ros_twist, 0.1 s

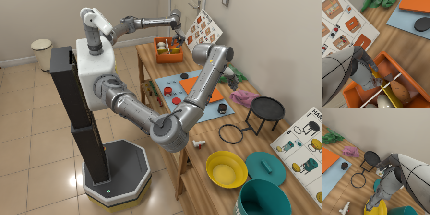R 553 -330 1241, 0 0 -100, 100 0 0, 104, tips 9 -10 133, 25 112 135, 7 113 135, -11 113 131. L 635 485 971, -39 19 -90, -86 27 43, 12, tips 15 -30 134, 16 -70 135, 7 -47 80, -11 -43 71. Base. Camera 83 -1002 1919, 20 66 -72, 96 -28 0

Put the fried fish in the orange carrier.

right_twist: {linear: {x: 0.003, y: -0.003, z: -0.002}, angular: {x: 0.00, y: 0.00, z: 0.00}}
right_gripper: {position: 0.104}
right_thumb: {thumb_x: 0.000, thumb_y: 0.000, thumb_z: 0.000}
right_index: {index_x: 0.000, index_y: 0.000, index_z: 0.000}
right_middle: {middle_x: 0.000, middle_y: 0.000, middle_z: 0.000}
right_ring: {ring_x: 0.000, ring_y: 0.000, ring_z: 0.000}
left_twist: {linear: {x: -0.030, y: -0.035, z: -0.054}, angular: {x: -0.05, y: 0.47, z: -0.03}}
left_gripper: {position: 0.012}
left_thumb: {thumb_x: 0.000, thumb_y: 0.000, thumb_z: 0.000}
left_index: {index_x: 0.000, index_y: 0.000, index_z: 0.000}
left_middle: {middle_x: 0.000, middle_y: 0.000, middle_z: 0.000}
left_ring: {ring_x: 0.000, ring_y: 0.000, ring_z: 0.000}
cmd_vel: {linear: {x: 0.000, y: 0.000}, angular: {z: 0.00}}
